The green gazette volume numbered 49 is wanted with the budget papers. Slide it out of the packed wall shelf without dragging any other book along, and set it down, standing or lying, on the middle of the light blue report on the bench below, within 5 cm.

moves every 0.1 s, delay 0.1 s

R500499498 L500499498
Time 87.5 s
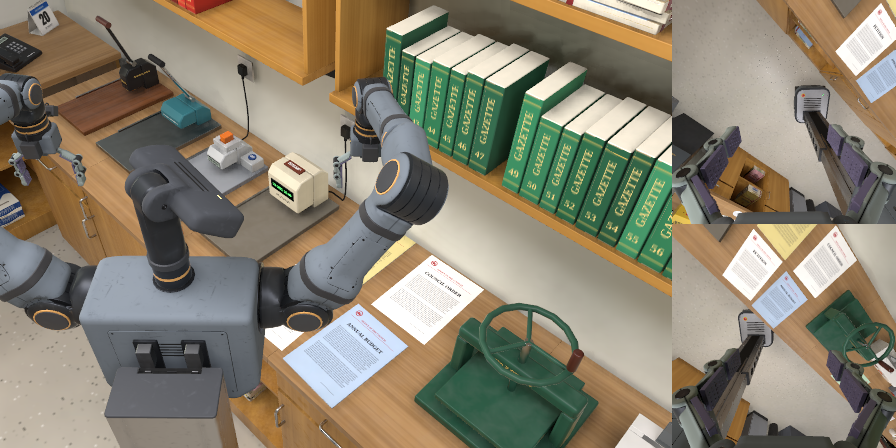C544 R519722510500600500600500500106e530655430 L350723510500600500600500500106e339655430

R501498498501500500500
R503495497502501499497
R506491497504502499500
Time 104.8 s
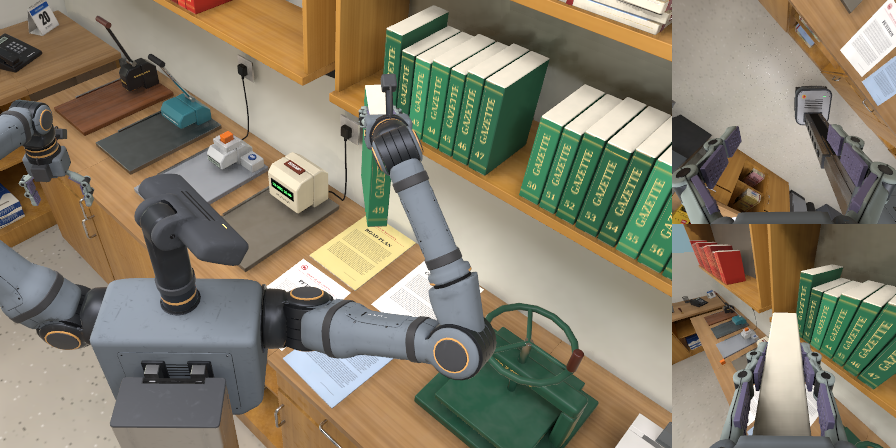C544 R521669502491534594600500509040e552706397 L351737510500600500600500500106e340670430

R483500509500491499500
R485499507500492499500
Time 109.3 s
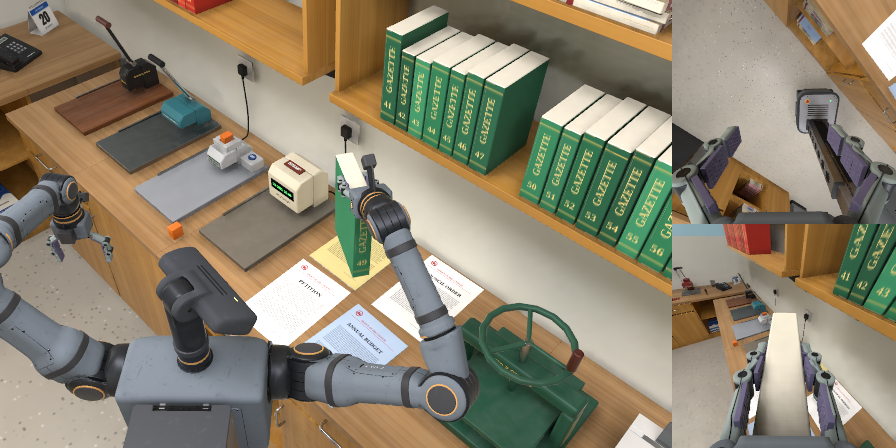C544 R512720508475534591597500526040e554753401 L351786510500600500600500500106e339717430

R499524497e498524498 L499525498e501526501
R499525497e499526499 L499527498e500527501
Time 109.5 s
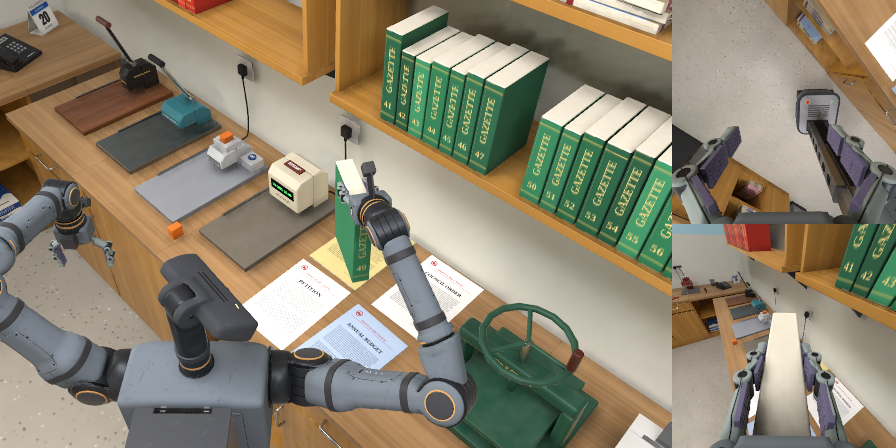C544 R512724508476534591597500526040e554758401 L351791510500600500600500500106e339722430

R499525498e500526500 L499527498e500527501
R499524498e499525499 L499526498e500527501
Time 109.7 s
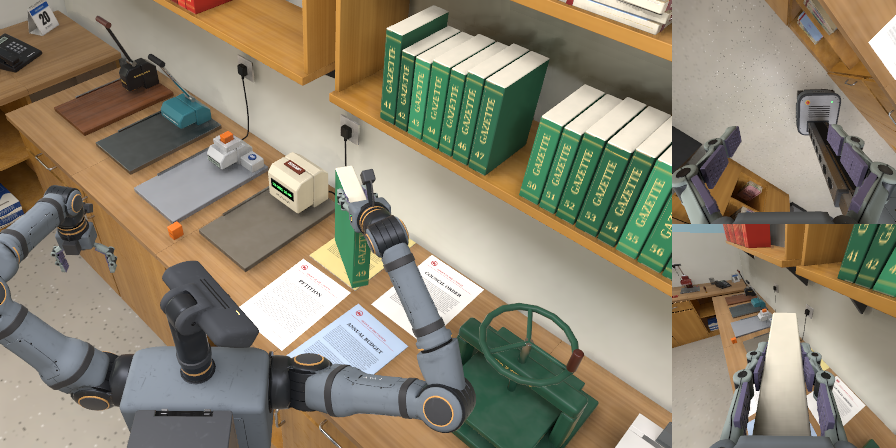C544 R512729508476534591597500526040e554762401 L351795510500600500600500500106e339727430

R499524498e500526500 L499526498e500526501
R499524497e500526500 L499526498e500526501
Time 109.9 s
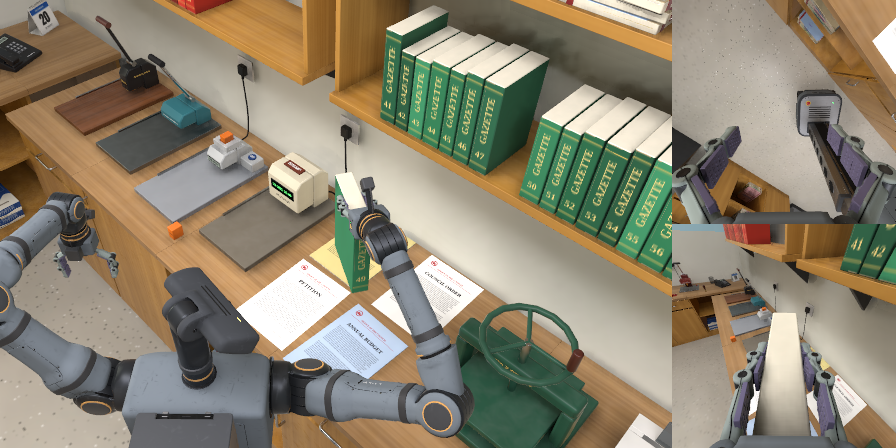C544 R512734508475534591597500526040e554767401 L351800510500600500600500500106e339731430

R499523497e499525499 L498525498e500526501
R499523497e499524499 L499525499e500526501
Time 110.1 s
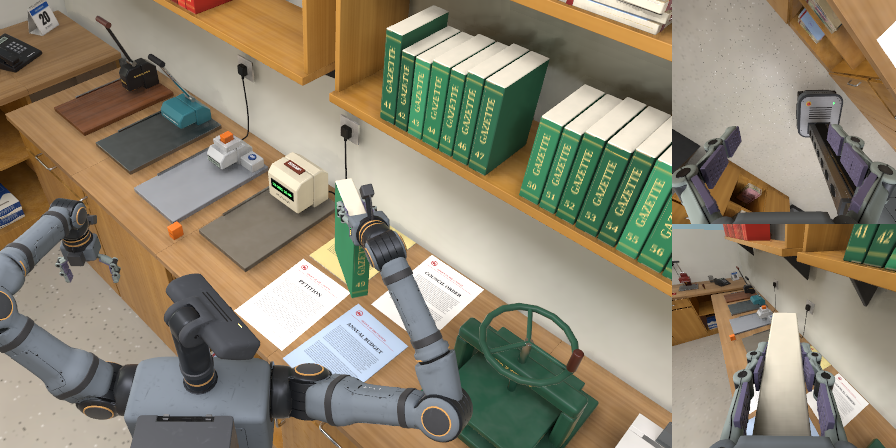C544 R512739508476534591597500526040e554772402 L351805510500600500600500500106e339736430

R499523497e499524499 L499525499e500525501
R499524497e500525500 L499526499e501525501
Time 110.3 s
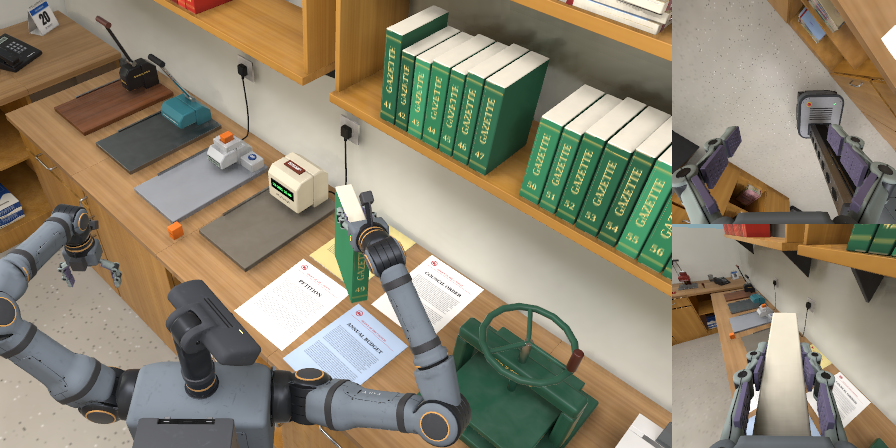C544 R512743508476534591597500526040e554776401 L351809510500600500600500500106e339741430

R500523498e498524498 L499525498e501526501
R500524498e498524498 L499525498e501527500
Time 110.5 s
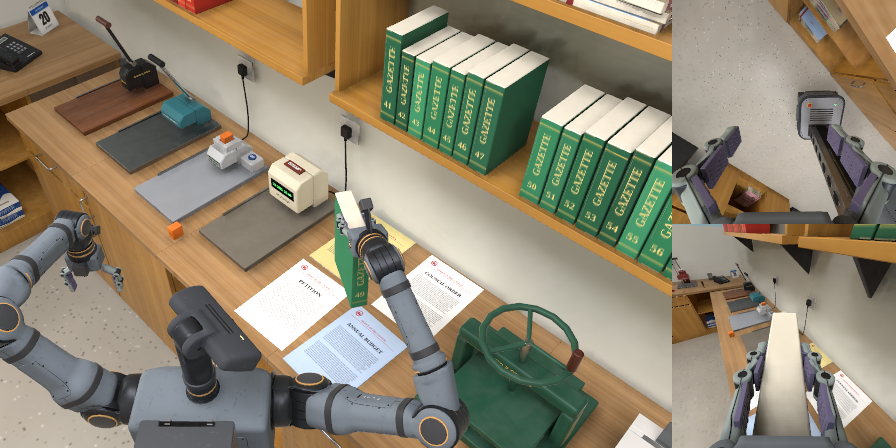C544 R512748508475534591597500526040e554781401 L351814510500600500600500500106e339745430

R499525498e499526499 L499527498e500527500
R499526497e501528501 L499528498e499527501
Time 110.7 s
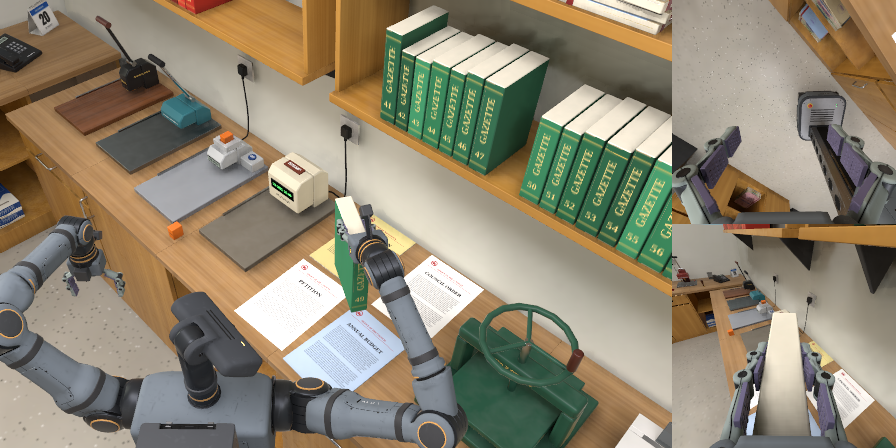C544 R512753508475534591597500526040e554786401 L351819510500600500600500500106e339750430

R499525497e501527500 L499528499e500527501
R499524497e499526499 L499526499e500527501
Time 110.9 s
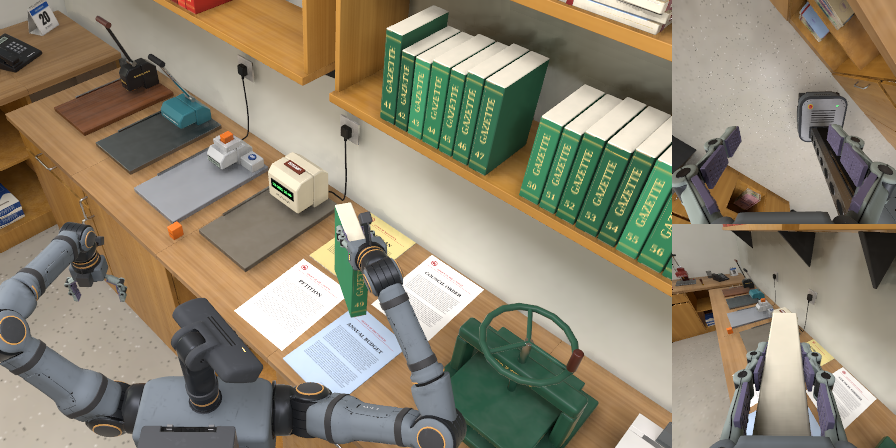C544 R512758508476534591597500526040e554791402 L351824510500600500600500500106e339755430

R499524497e499525499 L499526499e500526501
R499523498e498523498 L499525498e501526500
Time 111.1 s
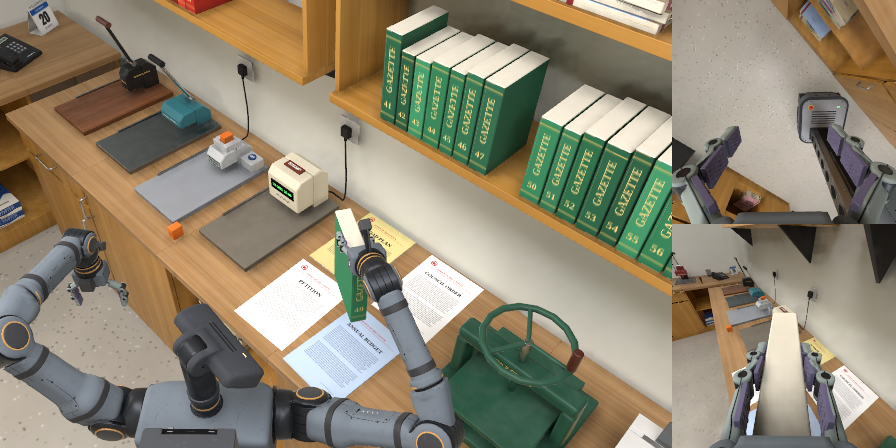C544 R512763508476534591597500526040e554795401 L351830510500600500600500500106e339760430

R499521498e494518494 L499522498e502525500
R499517498e489512489 L499518498e504523499
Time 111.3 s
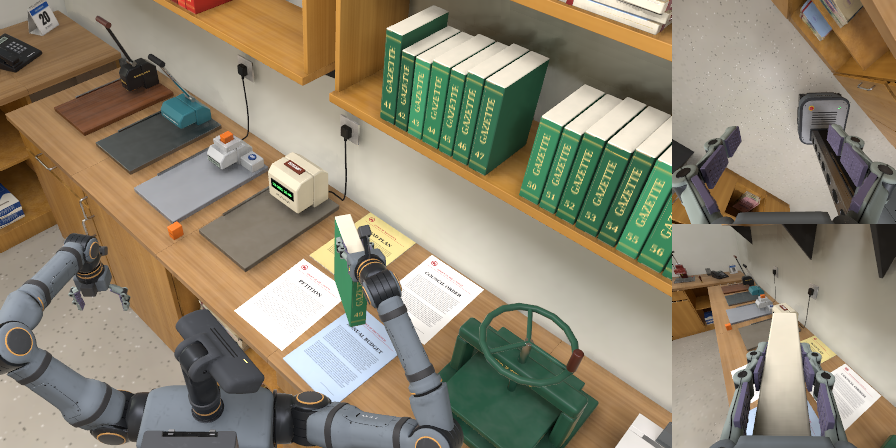C544 R512767508475534591596500526040e553799401 L351833510500600500600500500106e339764430

R500512497e491509491 L499514499e503518500
R499507497e497510497 L499510499
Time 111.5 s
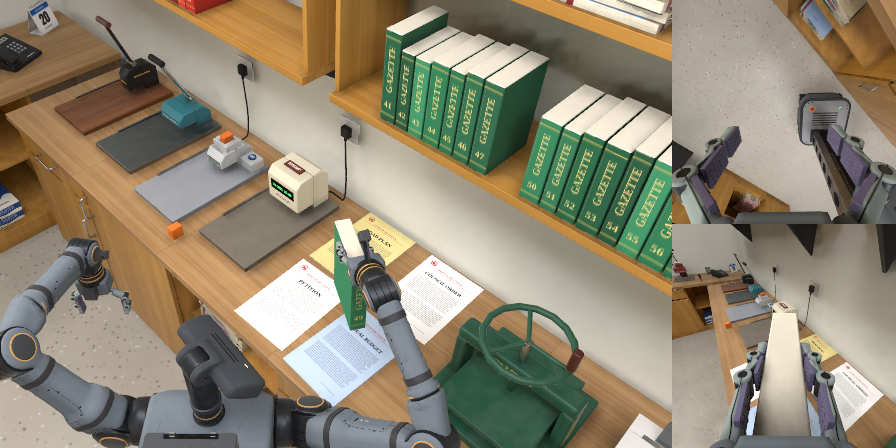C544 R512770508475534591597500526040e551801399 L351836510500600500600500500106e340768430

R499504497e501508501 L499506499
hold
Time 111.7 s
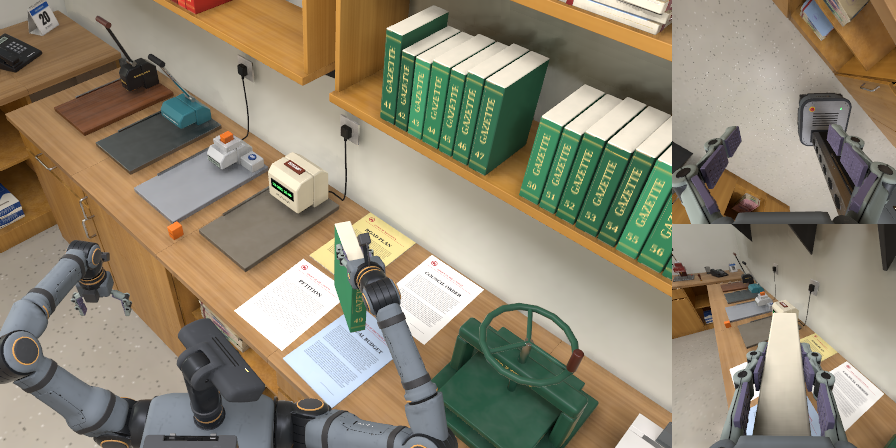C544 R512771508476534591597500526040e552803399 L350837510500600500600500500106e340769430

hold
L499500498
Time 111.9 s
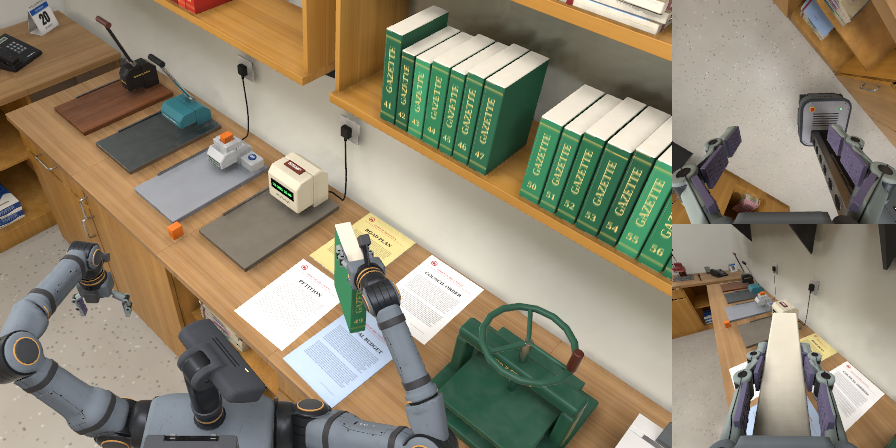C544 R512771508475534591597500526040e552803399 L351837510500600500600500500106e340770430

hold
hold
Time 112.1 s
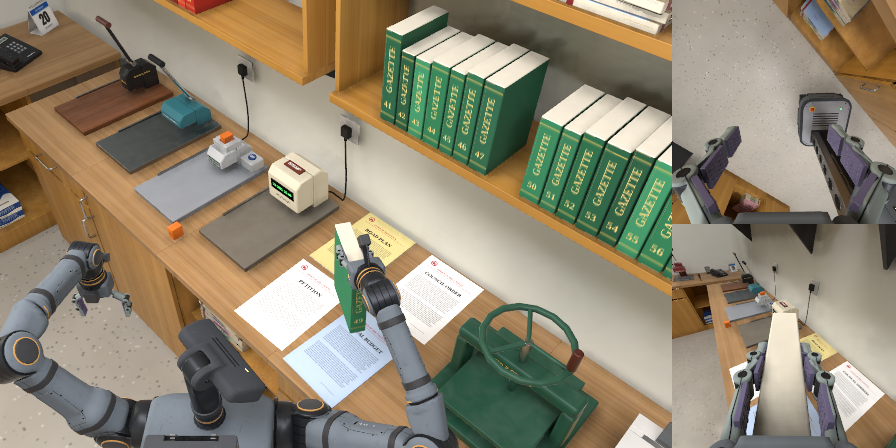C544 R512771508476534591597500526040e552803399 L350837510500600500600500500106e340770430

hold
R499498498 L499501499
R499502498e498502498 L499504499e500504501
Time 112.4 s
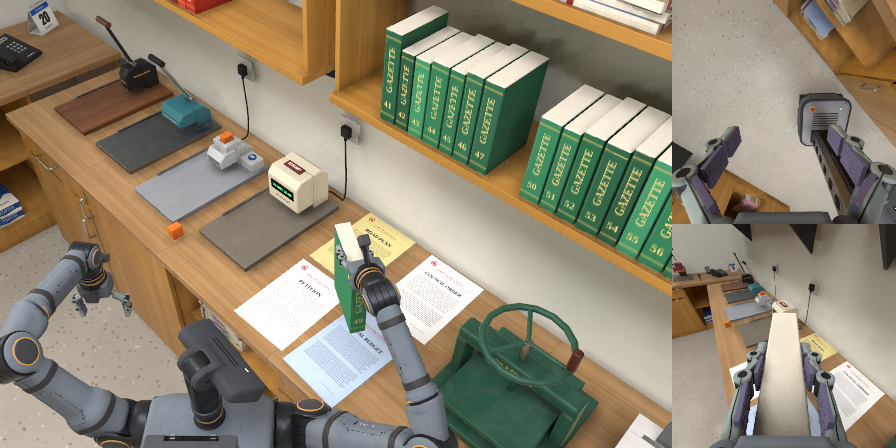C544 R512771508476534591597500526040e552803399 L351837510500600500600500500106e340770430

R499507498e498508498 L499510498e500510500
R499515498e498515498 L499517498e500518500
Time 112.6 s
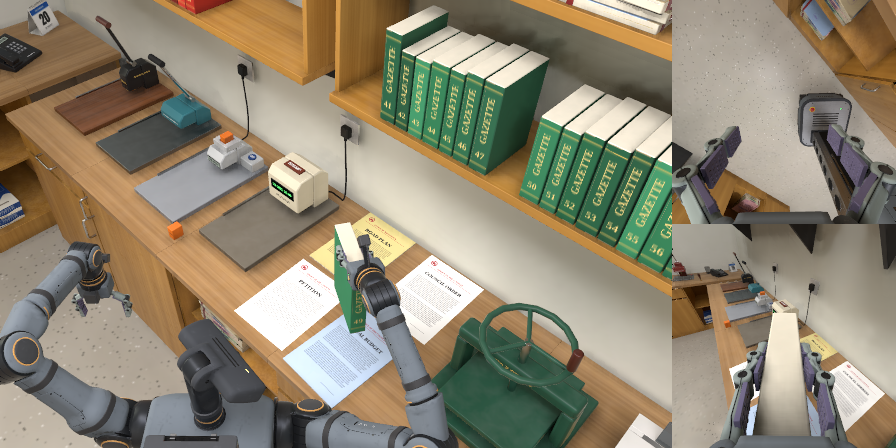C544 R512773508476534591597500526040e552804399 L350839510500600500600500500106e340771430

R500521498e500523500 L499523498e500523500
R500527498e504531503 L499529499e499527501
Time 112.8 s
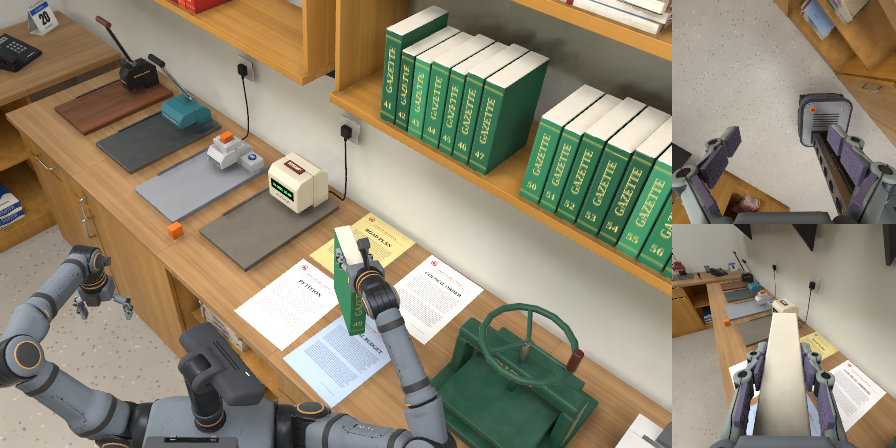C544 R512776508476534591597500526040e552808399 L350843510500600500600500500106e339775430

R500532498e510540510 L499533499e497529502
R499530497e507536507 L499531499e498528502
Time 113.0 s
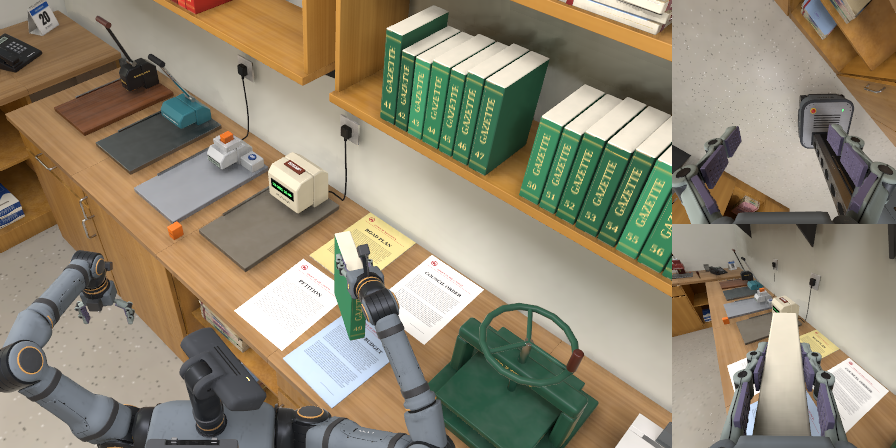C544 R512782508476534591597500526040e553815400 L350848510500600500600500500106e339780430

R499526497e502530502 L500528499e499527501
R499525497e500526500 L499527499e500526501
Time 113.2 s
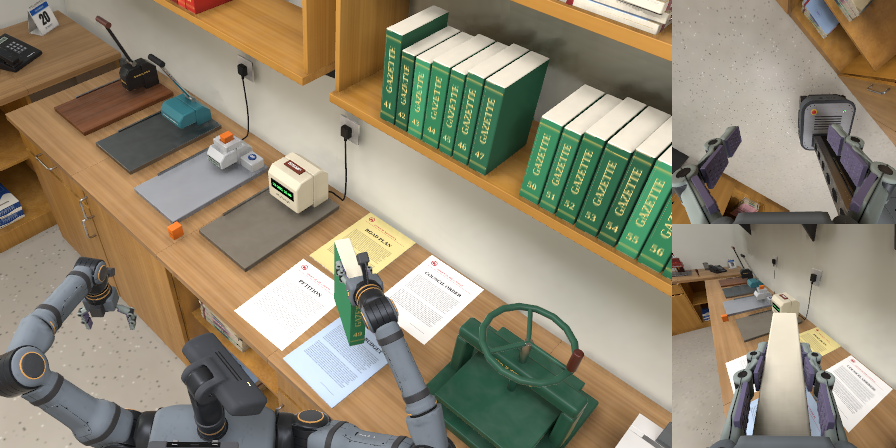C544 R512788508476534591597500526040e554821401 L351854510500600500600500500106e339785430

R499525497e500527500 L499527498e500527501
R499525498e500527500 L499527498e500527501
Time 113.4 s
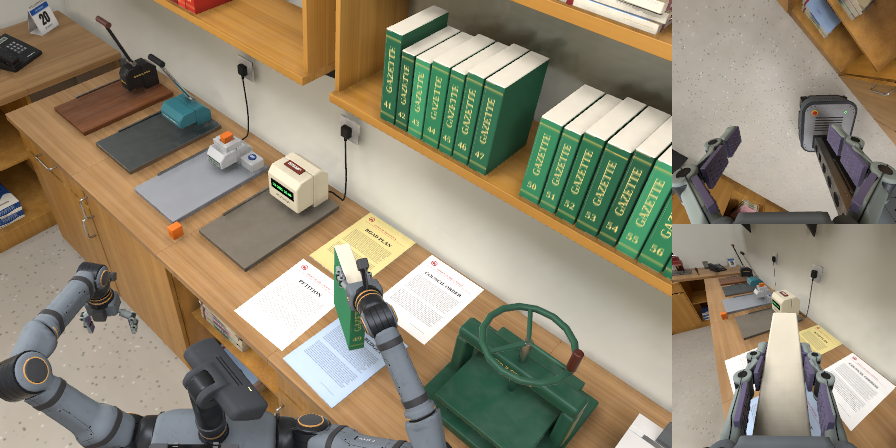C544 R512793508476534591597500526040e554826402 L350859510500600500600500500106e339790430

R500524499e499525499 L500526499e500527500
R500524498e498524498 L499526499e500526500
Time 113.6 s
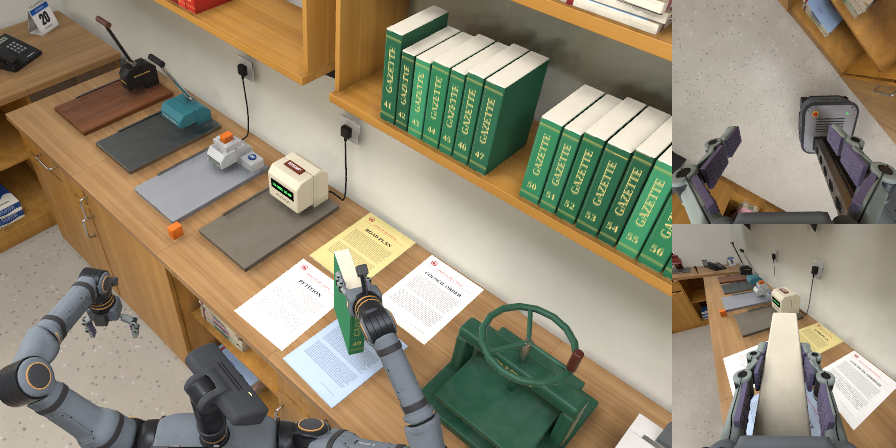C544 R512797508475534591597500526040e554831402 L351864510500600500600500500106e339795430

R499525497e500526499 L499527499e500527501
R499524497e498525498 L499526499e500527501
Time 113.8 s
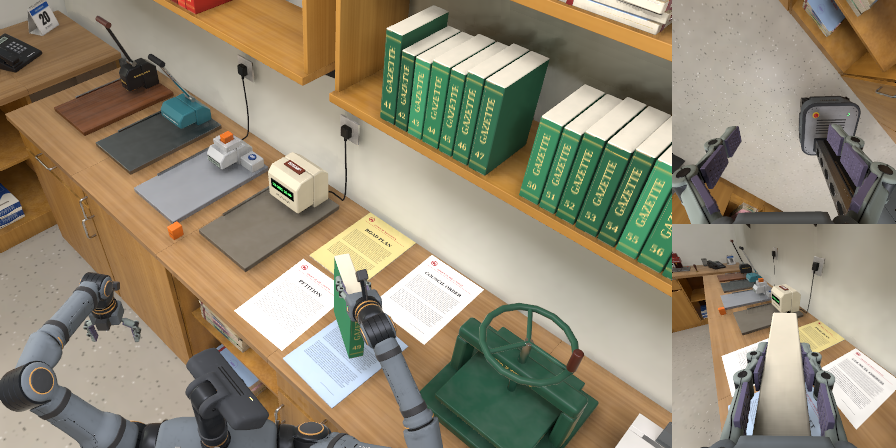C544 R512802508476534591597500526040e554835401 L350868510500600500600500500106e339800430

R499524498e498524498 L499526499e501526500
R500524498e498524498 L499526499e501527500
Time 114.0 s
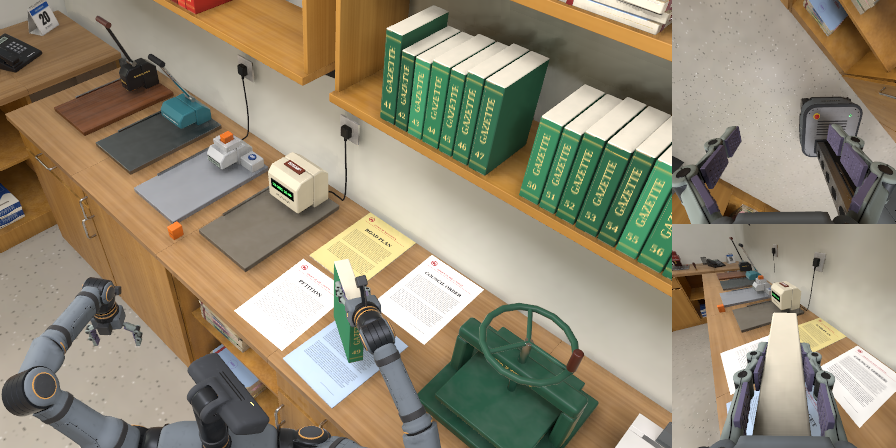C544 R512807508475534591597500526040e554840401 L350873510500600500600500500106e339804430

R500526498e500527500 L499527498e500527500
R500524498e498525498 L499526499e500527500
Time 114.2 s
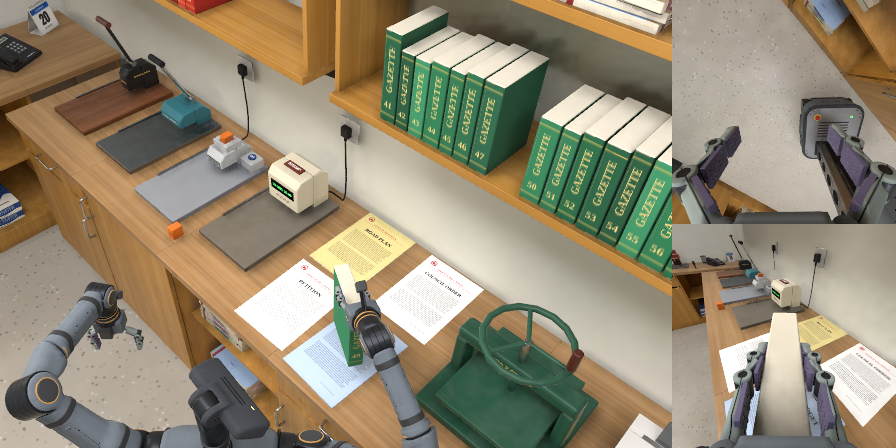C544 R512812508476534591597500526040e554845401 L350878510500600500600500500106e339809430

R499520498e493518492 L500522499e502525500
R499514498e489510489 L499516499e503521500
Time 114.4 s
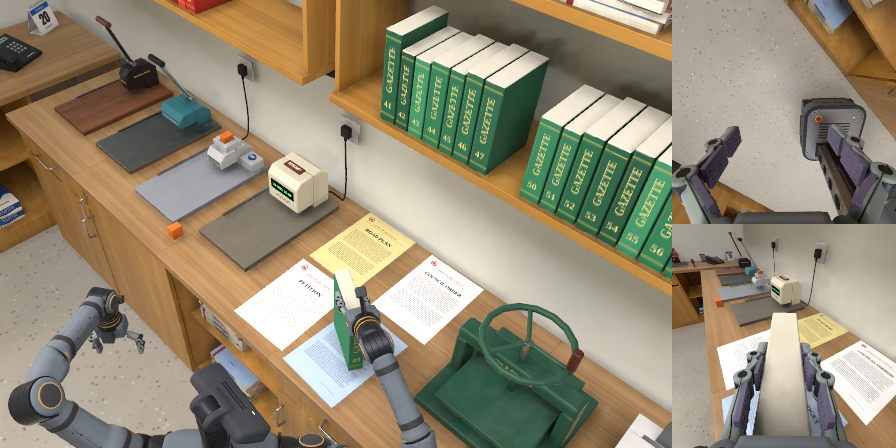C544 R512816508475534591596500526040e553849401 L350882510500600500600500500106e339814430

R499507497 L499509498
hold
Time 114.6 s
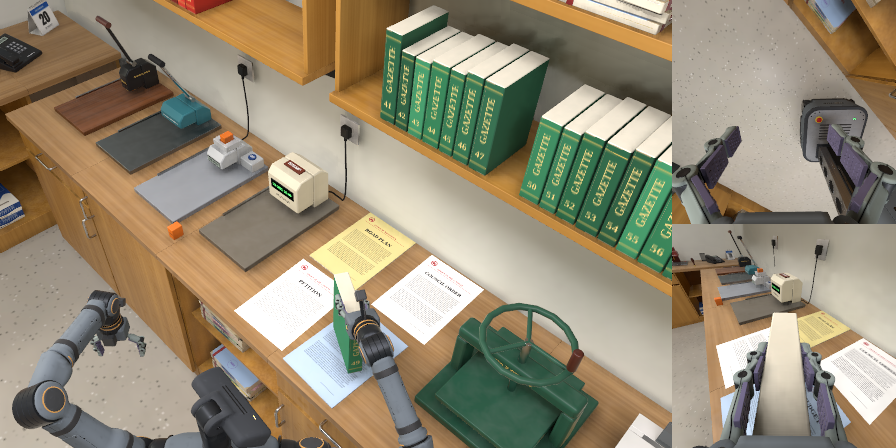C544 R512819508475534591597500526040e551850399 L350885510500600500600500500106e340817430

L500501499
hold
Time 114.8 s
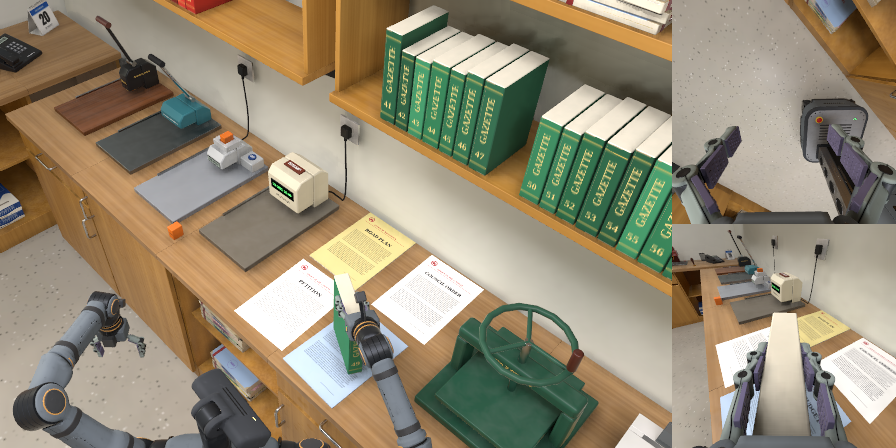C544 R512819508476534591597500526040e552851399 L350885510500600500600500500106e340817430

hold
hold
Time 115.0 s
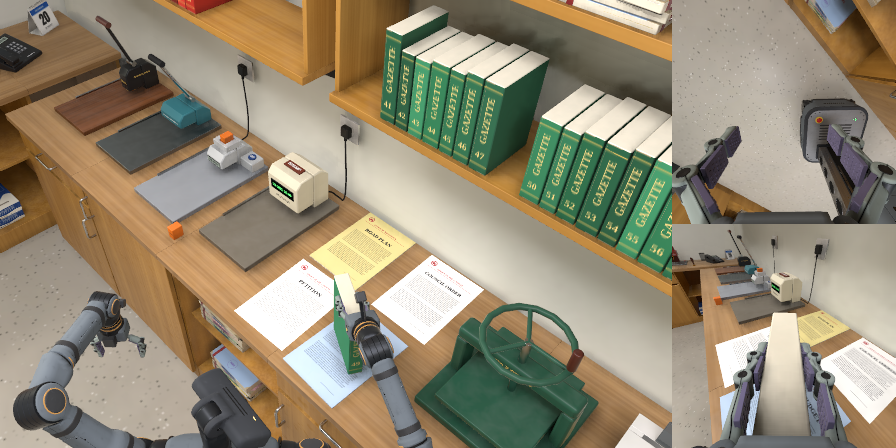C544 R512819508476534591597500526040e552851399 L351885510500600500600500500106e340817430

hold
R499498498
R499499498501501500500
R499500498501502500500
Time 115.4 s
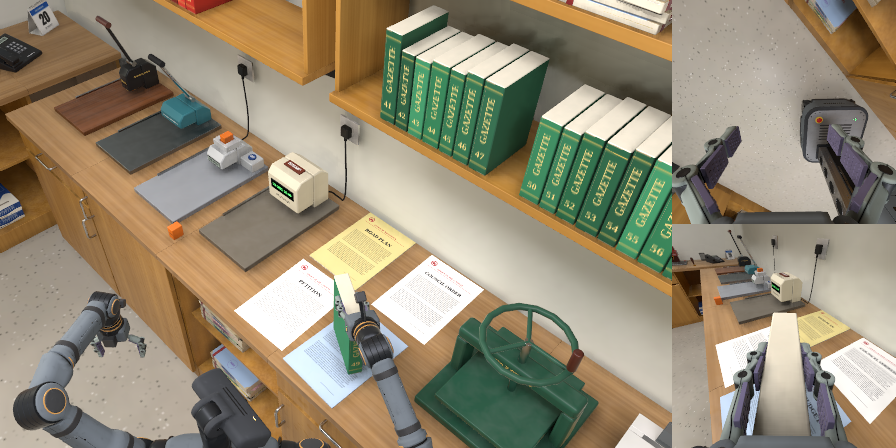C544 R512819508476534591597500526040e552851399 L351885510500600500600500500106e340817430

R499500499500504500500
R499500499500505500500
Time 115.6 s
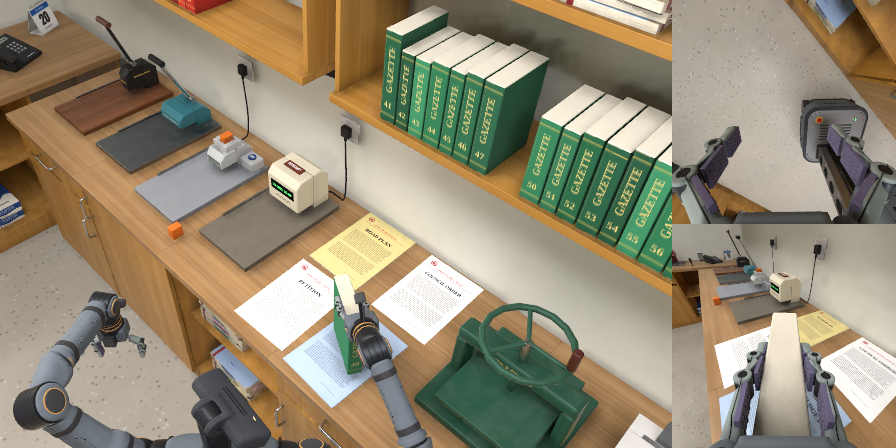C544 R512820508477534591597500524040e552851399 L351885510500600500600500500106e340817430

R498501499500506500500
R498501498501506500500
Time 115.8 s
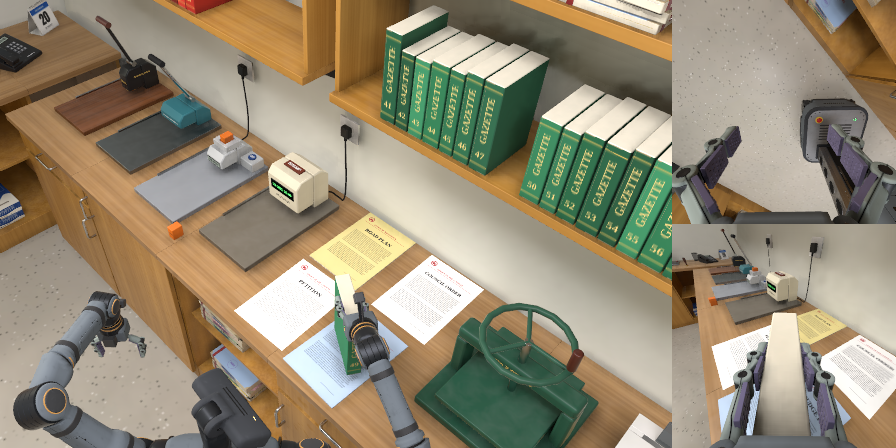C544 R512820508481534592598500521040e550849397 L350885510500600500600500500106e340817430

R499501499500506500500
R499500499500506500500
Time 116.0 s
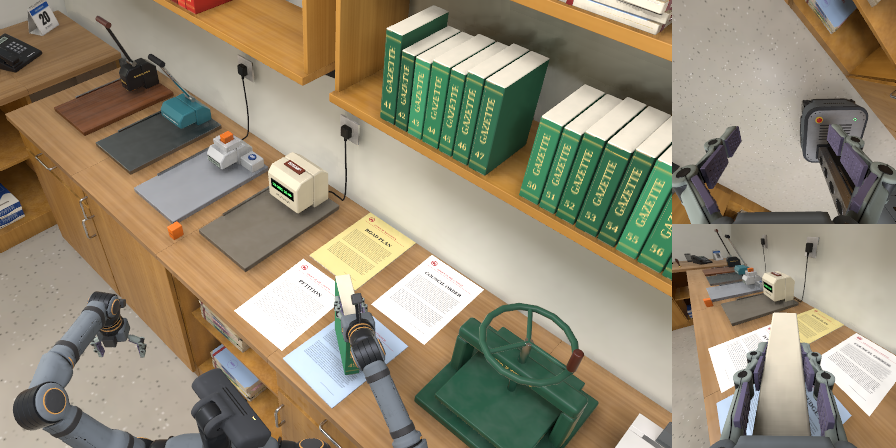C544 R512821509484534593599500517040e549848396 L351885510500600500600500500106e340817430

R498500499500506500500
R498500498501506500500
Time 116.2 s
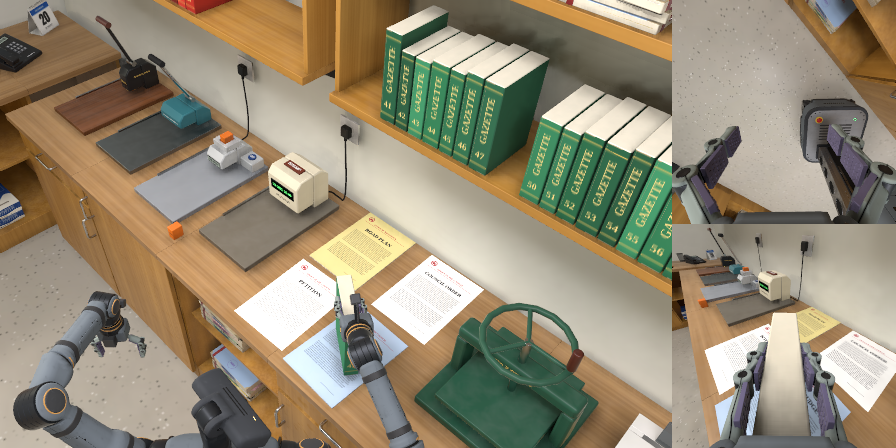C544 R512821509488534593599500513040e547846394 L350885510500600500600500500106e340817430

R499500498500505500500
R499500498500504500500
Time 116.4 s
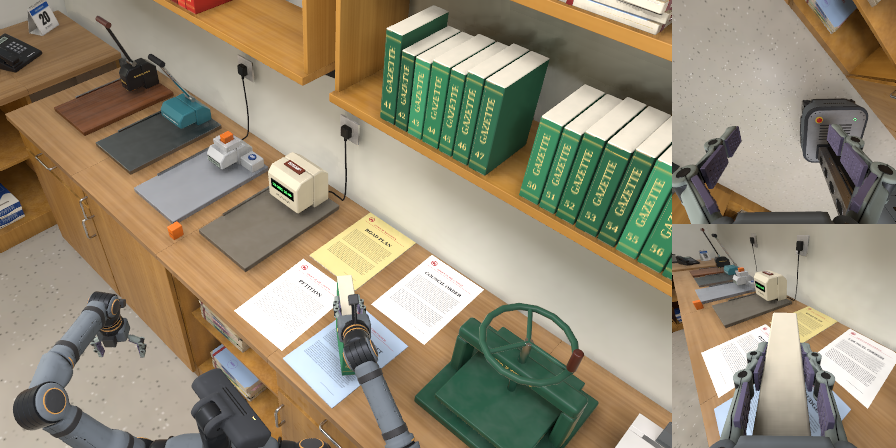C544 R511822509491534594600500510040e545845392 L350885510500600500600500500106e340817430

R499501498
R499500498501502499500
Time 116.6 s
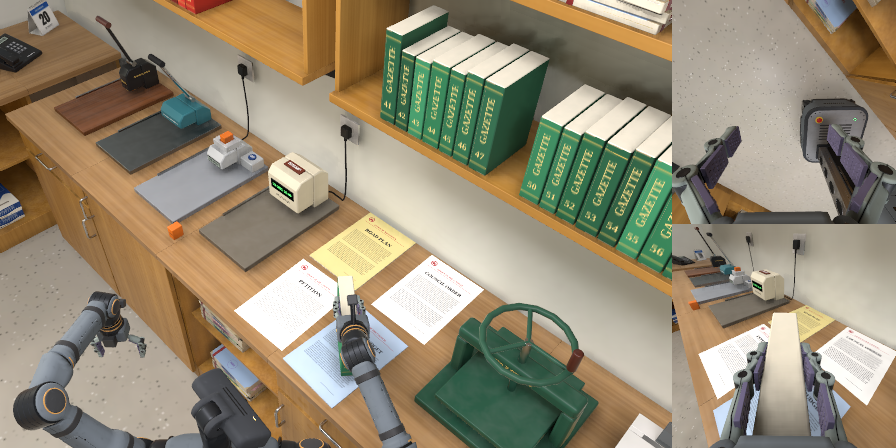C544 R511822509493535594600500508040e544843391 L350885510500600500600500500106e340817430

R500500498
R500499498
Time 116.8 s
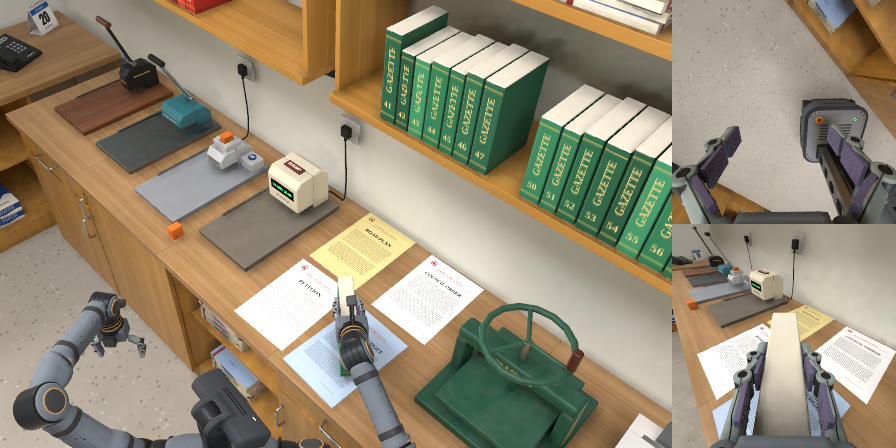C544 R511823509494534594600500507040e544844391 L351885510500600500600500500106e340817430

R499499498
R499499498
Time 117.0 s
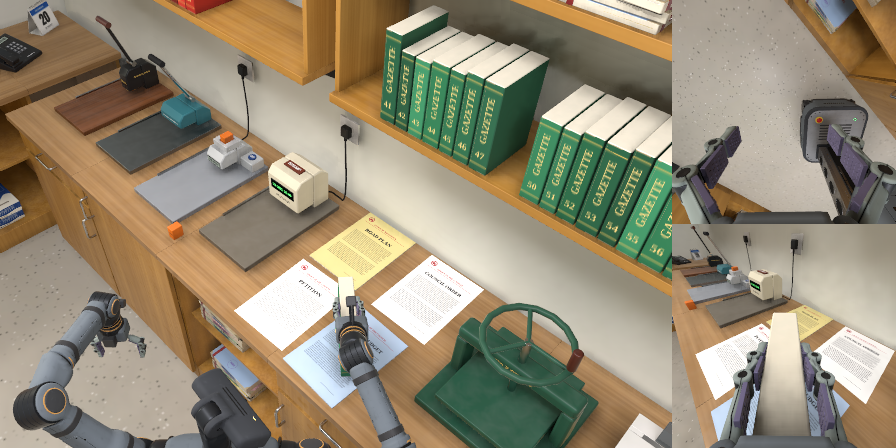C544 R511823509494534594600500507040e544844392 L350885510500600500600500500106e340817430

R499500498
hold
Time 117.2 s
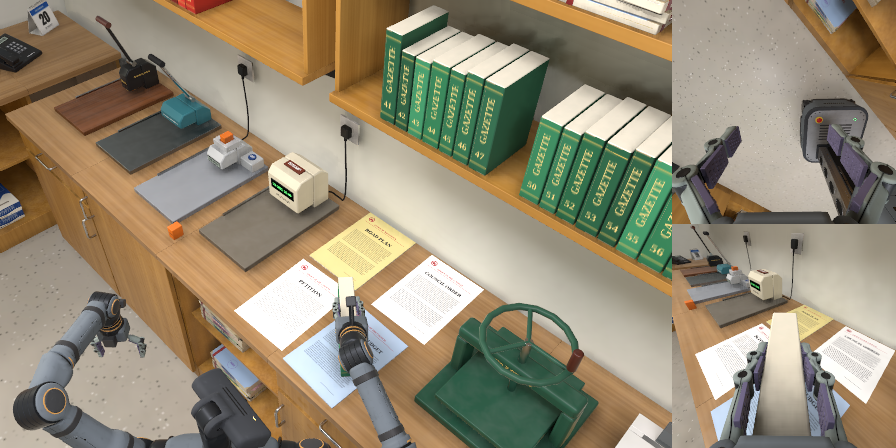C544 R511823509494534594600500507040e545845392 L350885510500600500600500500106e340817430

R500500498
R499501498
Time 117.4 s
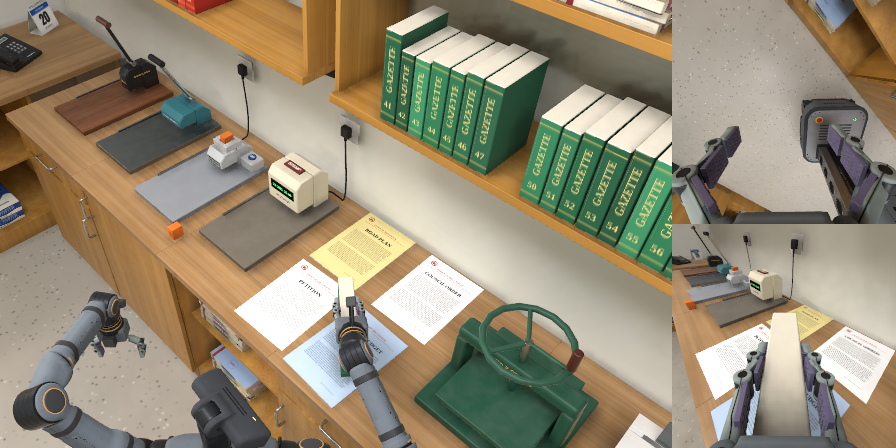C544 R511823509494534594600500507040e545845392 L350885510500600500600500500106e340817430

R499497498
hold
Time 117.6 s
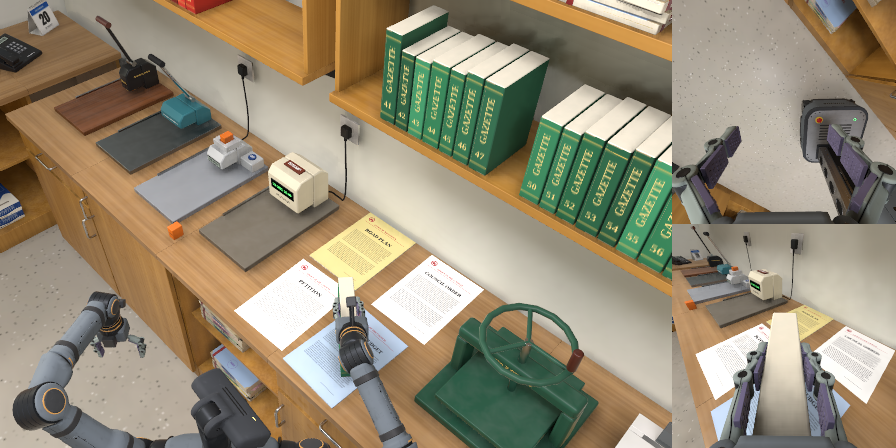C544 R511823509494534594600500507040e545845392 L350885510500600500600500500106e340817430

hold
R500497498
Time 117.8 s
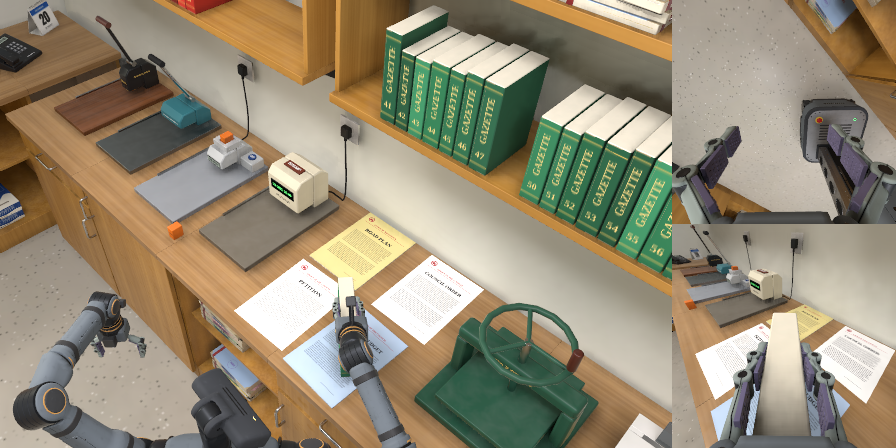C544 R511823509494535594600500507040e544844392 L350885510500600500600500500106e340817430

hold
hold
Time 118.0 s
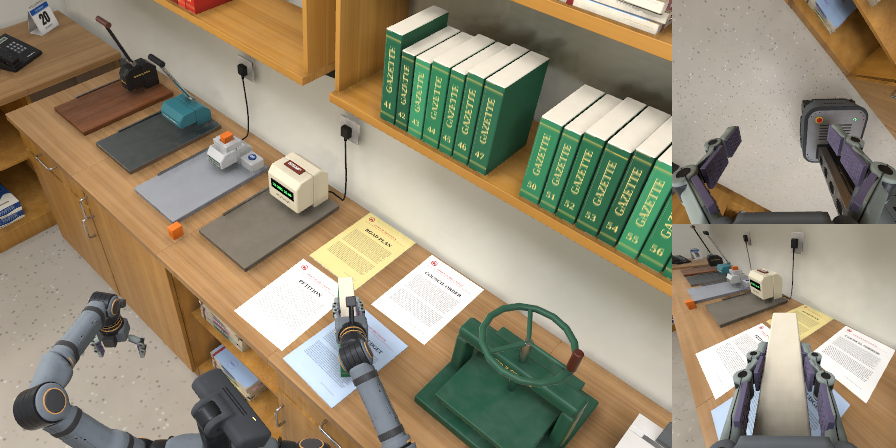C544 R511823509494534594600500507040e545845392 L350885510500600500600500500106e340817430

hold
R499498498
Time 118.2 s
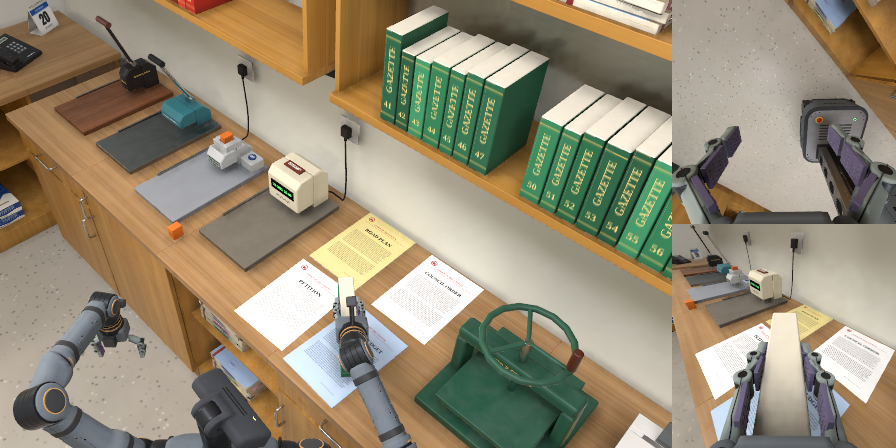C544 R511823509494534594600500507040e545845392 L350885510500600500600500500106e340817430

hold
R499499498
hold
R499500498
hold
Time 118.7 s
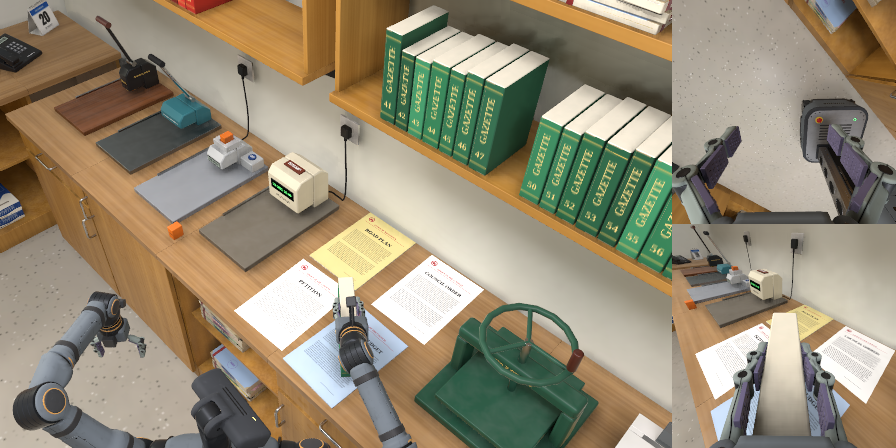C544 R511823509494534594600500507040e545845392 L350885510500600500600500500106e340817430

hold
hold
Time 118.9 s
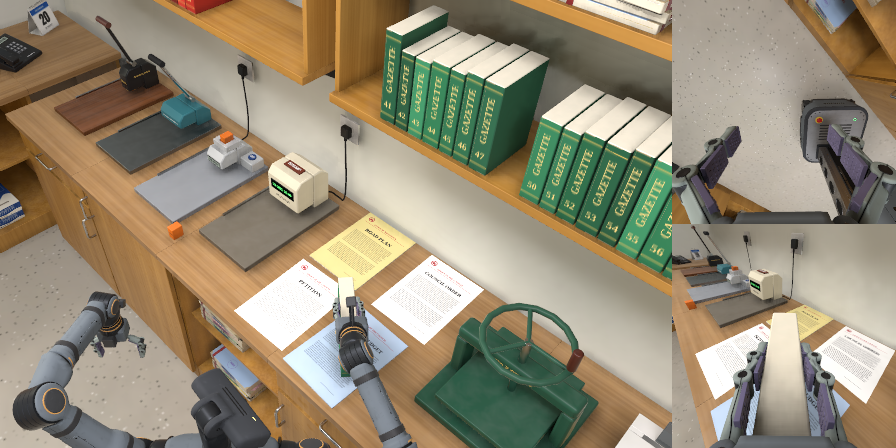C544 R511823509494534594600500507040e545845392 L350885510500600500600500500106e340817430

R500497498
hold
hold
